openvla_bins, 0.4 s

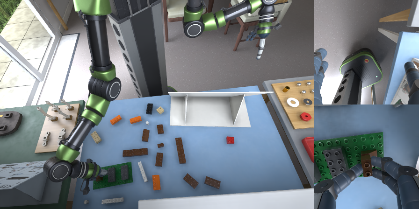R -275 331 786, 2 51 86, -99 12 -5, 9, tips 0 -13 144, 12 13 146, -12 14 146. L 530 -313 921, 10 50 86, 4 86 -51, 126, tips 0 75 145, 12 -74 147, -12 -74 147. Base. Camera 863, -10 -50 -86

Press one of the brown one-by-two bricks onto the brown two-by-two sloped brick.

128 129 129 128 128 128 0 128 128 128 128 128 128 128 128 128 128 128 128 128 128 128 255 128 128 128 128 128 128 128 128 128 128 128 128
